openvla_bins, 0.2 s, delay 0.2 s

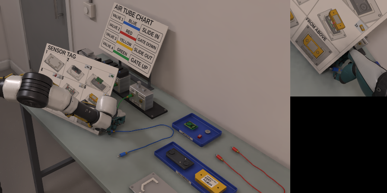R -147 142 1576, -7 83 55, 27 -51 81, 27, tips 15 26 124, 23 68 126, 6 68 125, -10 40 66, -21 39 60. Base. Camera 1858, 4 -84 -54

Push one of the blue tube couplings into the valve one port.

128 128 128 128 128 128 68 128 130 128 128 125 128 128 126 128 128 128 128 128 128 128 128 128 128
